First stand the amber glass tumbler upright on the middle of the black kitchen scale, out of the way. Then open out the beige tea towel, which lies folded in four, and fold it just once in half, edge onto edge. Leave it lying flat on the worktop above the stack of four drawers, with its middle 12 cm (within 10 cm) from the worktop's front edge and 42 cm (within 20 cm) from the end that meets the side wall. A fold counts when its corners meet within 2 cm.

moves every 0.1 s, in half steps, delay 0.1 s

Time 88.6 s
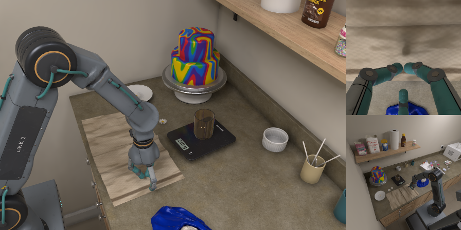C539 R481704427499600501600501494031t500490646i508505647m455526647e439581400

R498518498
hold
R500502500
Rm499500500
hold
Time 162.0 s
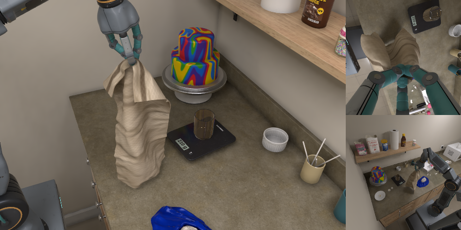C539 R477598432520597514595485471000t500496648i503506649m489504647e406568381

R531506422494496499500
R531512420492496500500
R520528449491494506500
R509548482488494513500
R495562515487494517500
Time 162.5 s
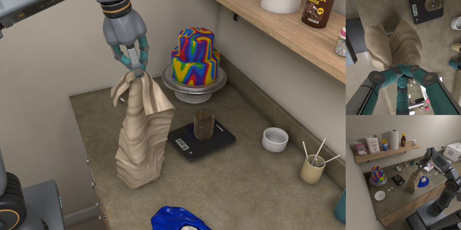C539 R482600419519598511595484474000t500496648i503506649m489504647e405568379

R487566537489494517500
R478566553489492515500
R474564564490492512500
R472564571490492510500
R468562574492492510500
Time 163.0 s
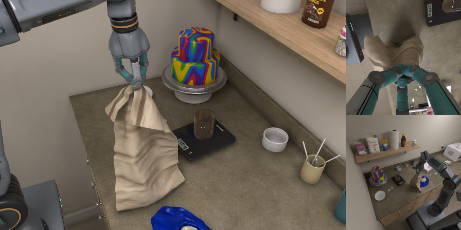C539 R478615428507600503598493481000t500496648i503506649m489504647e411569384

R468562576491492508500
R468562574491494508500
R470564573493494506500
R470566571495494503500
R469568570496494501500
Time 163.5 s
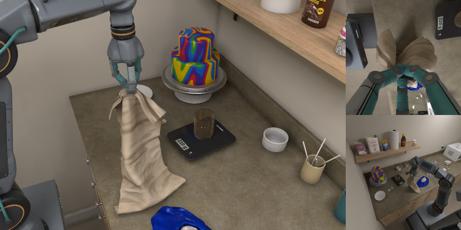C539 R472628444502600496599498486000t500496648i503506649m489504647e415571392

R469568570498494498500
R471570567498494498500
R471570567498494498500
R471570567498494498500
R472566565498494498500
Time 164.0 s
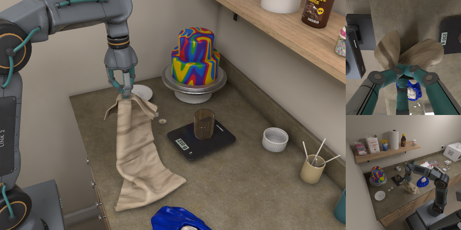C539 R466643458503600493599497490000t500496648i503506649m489504647e417573401

R479546547
hold
hold
hold
hold
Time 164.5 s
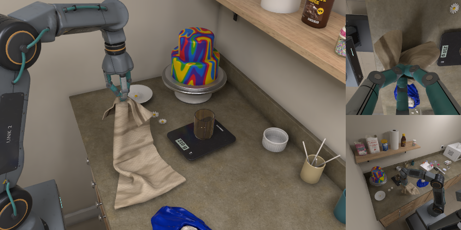C539 R463650466503600492600496492000t500496648i503506649m489504647e418575406

hold
hold
hold
hold
hold
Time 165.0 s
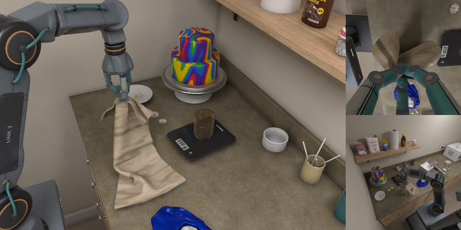C539 R463650466503600492600496492000t500496648i503506649m489504647e417575406

hold
hold
hold
hold
hold
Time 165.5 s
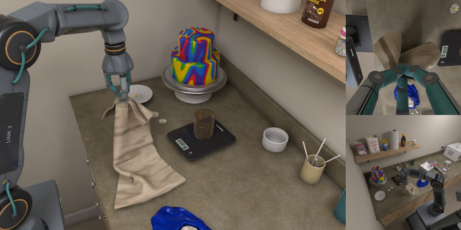C539 R463650466503600492600496492000t500496648i503506649m489504647e418575406

hold
hold
hold
hold
hold
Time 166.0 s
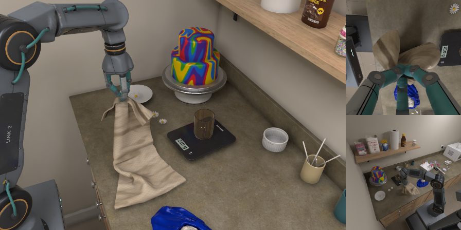C539 R463650466503600492600496492000t500496648i503506649m489504647e418575406

hold
hold
hold
hold
hold
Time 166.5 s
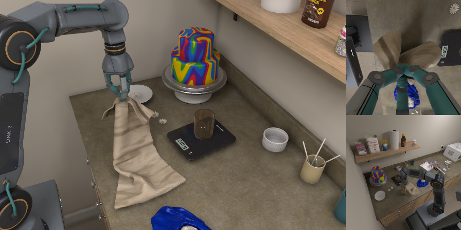C539 R463650466503600492600496492000t500496648i503506649m489504647e418575406

hold
hold
hold
R509478476502494502500
R519456453505488503500
